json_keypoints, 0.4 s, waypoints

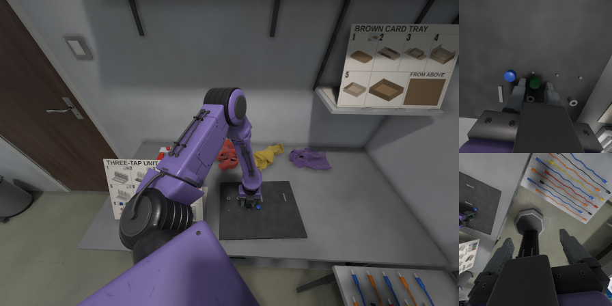R 392 -162 492, 0 0 -100, 0 -100 0, 94. L 406 324 39, 0 0 -100, -77 64 0, 40. Base. Head 53 45. Camera 99 65 783, 42 56 -71, 80 -60 0
{"right": {"points": [392.2, -161.7, 612.4, 392.2, -104.5, 492.4, 392.4, -218.5, 492.3]}, "left": {"points": [405.9, 325.0, 158.6, 382.4, 343.5, 38.6, 428.7, 305.4, 38.6]}, "base": [0.0, 0.0, 0.000], "head": [0.928, 0.791]}

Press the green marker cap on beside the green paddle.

{"right": {"points": [391.9, -161.5, 612.4, 392.0, -104.3, 492.5, 392.1, -218.3, 492.4]}, "left": {"points": [406.8, 324.4, 146.0, 383.6, 342.9, 25.9, 429.9, 304.8, 26.1]}, "base": [0.1, -0.2, 0.000]}
